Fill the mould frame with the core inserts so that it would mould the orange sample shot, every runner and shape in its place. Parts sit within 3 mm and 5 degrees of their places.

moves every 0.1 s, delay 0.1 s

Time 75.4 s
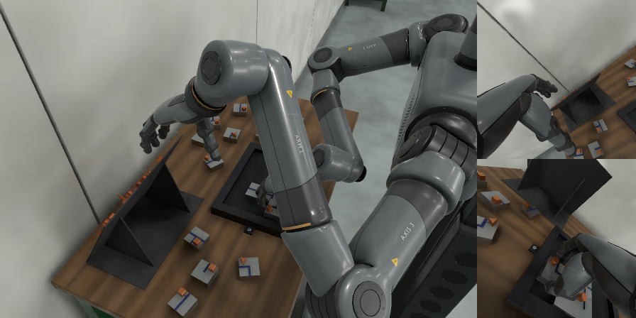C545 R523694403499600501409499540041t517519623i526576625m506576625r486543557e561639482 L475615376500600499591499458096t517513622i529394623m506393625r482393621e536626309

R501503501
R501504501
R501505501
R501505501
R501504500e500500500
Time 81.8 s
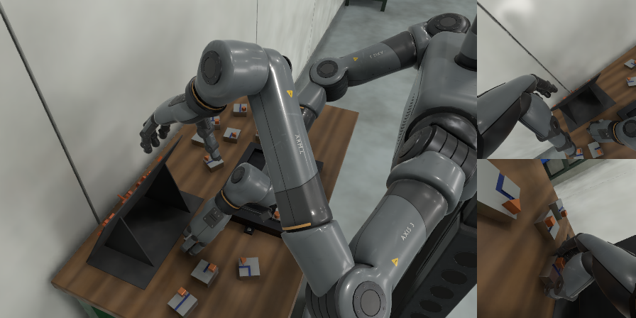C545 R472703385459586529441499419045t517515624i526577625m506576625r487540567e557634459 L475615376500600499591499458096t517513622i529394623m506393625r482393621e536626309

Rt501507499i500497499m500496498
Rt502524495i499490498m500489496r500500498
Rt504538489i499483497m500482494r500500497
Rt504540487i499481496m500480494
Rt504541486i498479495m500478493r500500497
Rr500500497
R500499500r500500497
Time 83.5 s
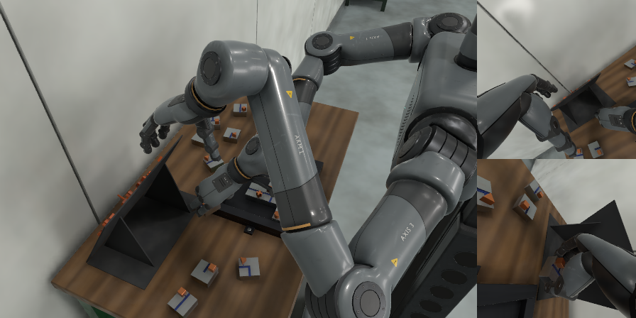C545 R480687404471587540418499443041t517518623i526575624m506575625r487542557e555625475 L475615376500600499591499458096t517513622i529394623m506393625r482393621e536626309

R522501561501530499500e509503530
R521501560501529499500e510505528
R519500563501529499500e511503528
R517498563501528500500e514502530
R516498564501528500500e513496528
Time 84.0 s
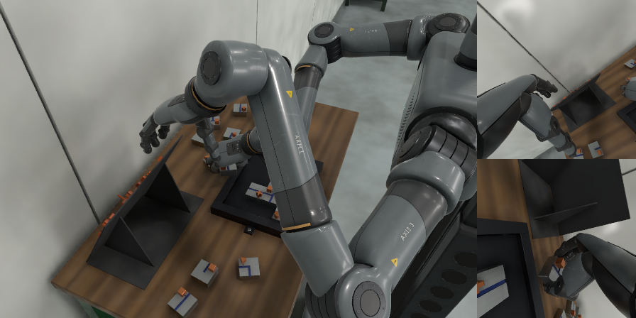C545 R492687438496587549400499493041t517518623i526575624m506575625r487542557e560626493 L475615376501600499591499458096t517513622i529394623m506393625r482393621e536626309

R516499563501528499500e513495525
R515500564501528499500e515500524
R515501565501529499500e518502525
R515501566501529500500e518502523
R515500566501529500500e518502521
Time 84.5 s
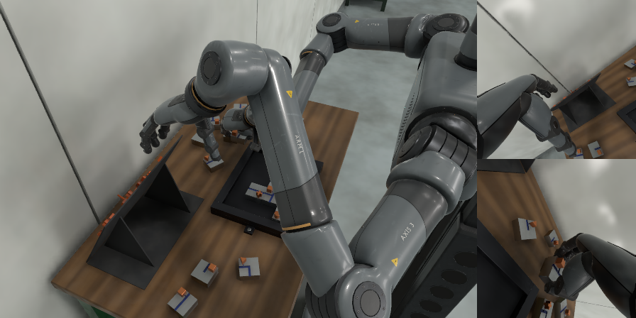C545 R500687472521587545410500543041t517518624i526575624m506575625r487542557e569626507 L475615376500600499591499458096t517513622i529394623m506393625r482393621e536626309

R513502566500530499500e517502518
R511504566500530499500e515502515
R510506566501530500500e512503511
R510507565501531500500e509504507
R511508566501533500500e505505503
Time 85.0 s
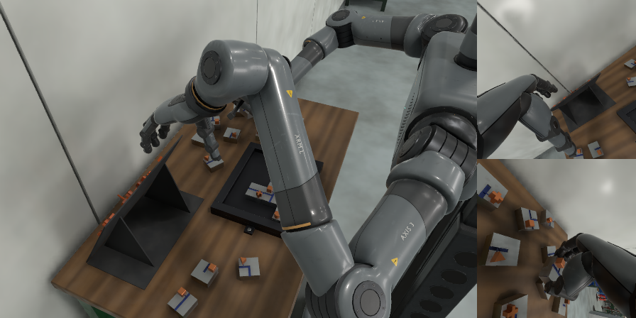C545 R508690510544587524451500587041t517518624i526575624m506575625r487542557e578628517 L475615376500600499591499458096t517513622i529394623m506393625r482393621e536626309

R511509565501534500500e501506499
R510510555500531500500e497507495
R508510543500526500500e493507491
R506508526501518500500e493505491
R503504513501510500500
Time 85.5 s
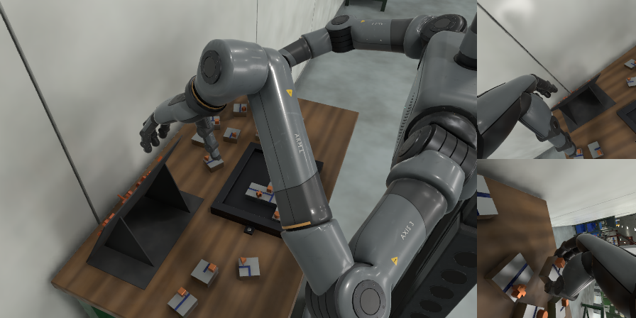C545 R513696536550586499502500600041t517518624i526575624m506575625r487542557e577631514 L475615377500600499591499458096t517513622i529394623m506393625r482393621e536626309

R501500504
R500499500
R500501499
R500503499
R500505499
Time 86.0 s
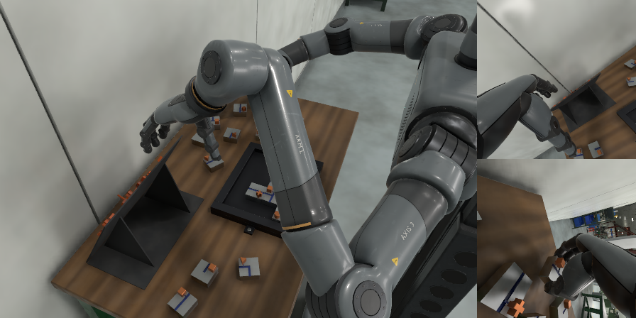C545 R513698537550586498505500600041t517518624i526575624m506575625r487542557e576632513 L475615376500600499591499458096t517513622i529394623m506393625r482393621e536626309

R500505498
R500503499
hold
hold
hold
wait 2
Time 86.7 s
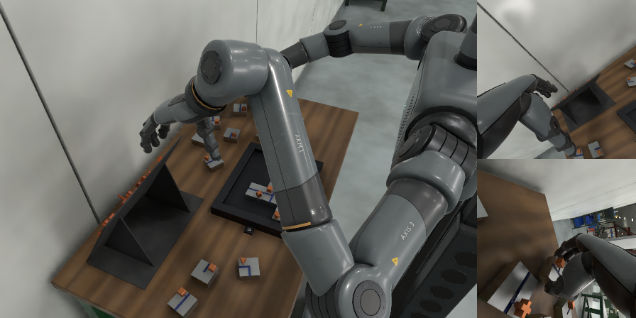C545 R513700537550586498504500600041t517518624i526575624m506575625r487542557e576633512 L475615376500600499591499458096t517513622i529394623m506393625r482393621e536626309

R500497499
hold
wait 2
R500504500501500499500
R500508499501499499500
R500509498500499499500
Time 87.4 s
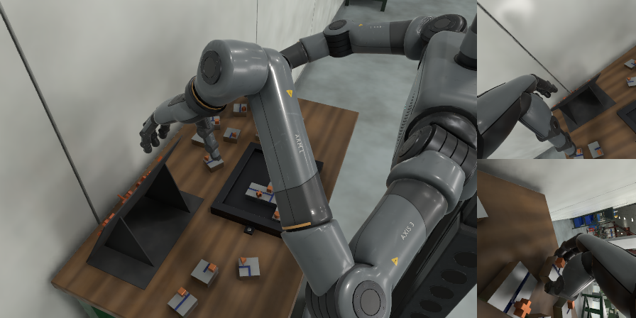C545 R513701537551586499504499600041t517518624i526575624m506575625r487542557e575634511 L475615376500600499591499458096t517513622i529394623m506393625r482393621e536626309

R500505499
R500502500
hold
hold
hold
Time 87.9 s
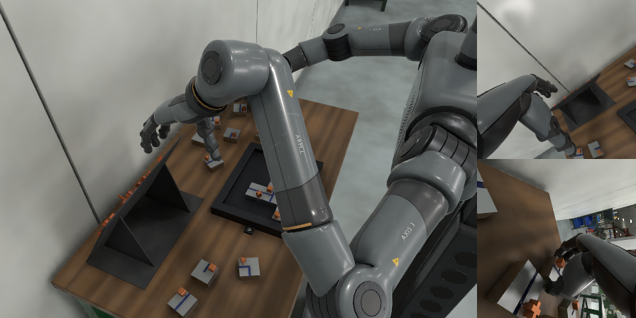C545 R513703536551586499504499600041t516518623i526575624m506575625r487542557e575635510 L475615376500600499591499458096t517513622i529394623m506393625r482393621e536626309

Rt502522495i499489498m500489497
R501500500t501500500i500499500m500499500
Rt500499500i500501500m500501500
R500498500t500499500i500502500m500501500
R499491500t500499500i500502500m500502500
R498483500498500502500t500498500i500503500m500502500
R493475499494500506500t500492500i501508500m500508500r500499504
